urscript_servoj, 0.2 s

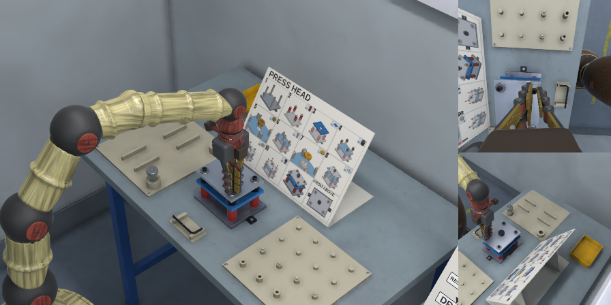R joints 17 9 21 81 0 69 80, 596 -167 129, 0 0 -100, -99 11 0, 10. Torso joints 49. Base. Camera -514 -1050 1470, 59 47 -65, 62 -79 -1
servoj([0.2880, 0.1652, 0.3580, 1.4076, -0.0003, 1.2066, 1.3966])
rq_move(236)
set_torso([0.049])
set_base([0.000, 0.000, 0.0000])

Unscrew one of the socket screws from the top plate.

servoj([0.2894, 0.1664, 0.3572, 1.4059, -0.0001, 1.2083, 0.8979])
rq_move(241)
set_base([0.000, 0.000, -0.0001])
